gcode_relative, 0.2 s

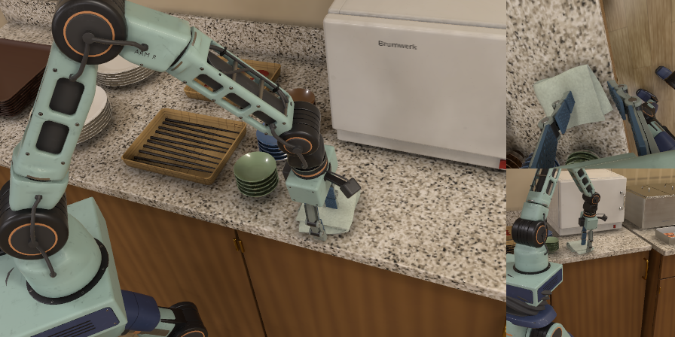R 514 -36 861, 14 14 -98, -68 -70 -20, 62. Camera 262 -741 1734, 13 71 -69, 93 -33 -16

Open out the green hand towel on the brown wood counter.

G91 G1 X0.3 Y0.0 Z-5.0
